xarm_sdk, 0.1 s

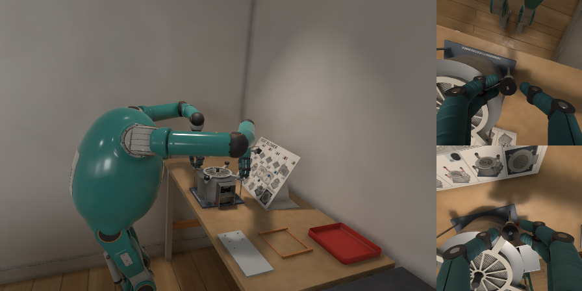R 517 -131 157, 1 0 -100, -21 -98 0, 33, tips 0 -25 145, 12 24 146, -12 25 147. L 335 57 156, 0 -1 -100, -22 98 -1, 32, tips 0 25 146, 12 -24 147, -12 -24 146. Base. Camera -112 -1209 615, 40 88 -25, 92 -39 8
right.set_servo_cartesian([516.7, -131.2, 156.8, -179.8, -0.5, -11.9])
right.set_gripper_position(221)
right.move_thumb(0.0, -25.5, 145.2)
right.move_index(11.5, 24.3, 146.4)
right.move_middle(-11.5, 24.5, 146.8)
left.set_servo_cartesian([335.1, 56.6, 156.1, -179.5, 0.2, -167.3])
left.set_gripper_position(217)
left.move_thumb(0.0, 25.2, 145.5)
left.move_index(11.5, -24.4, 146.6)
left.move_middle(-11.5, -23.9, 146.3)
base.move(0.0, 0.0, 0.0)

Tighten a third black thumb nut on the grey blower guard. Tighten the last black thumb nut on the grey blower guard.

right.set_servo_cartesian([516.0, -131.2, 156.8, -179.8, -0.5, 5.6])
right.set_gripper_position(220)
right.move_thumb(0.0, -25.6, 145.2)
right.move_index(11.5, 23.9, 146.3)
right.move_middle(-11.5, 24.7, 146.7)
left.set_servo_cartesian([334.8, 56.3, 156.1, -179.5, 0.2, -149.5])
left.set_gripper_position(219)
left.move_thumb(0.0, 25.3, 145.5)
left.move_index(11.5, -24.6, 146.6)
left.move_middle(-11.5, -24.9, 146.2)
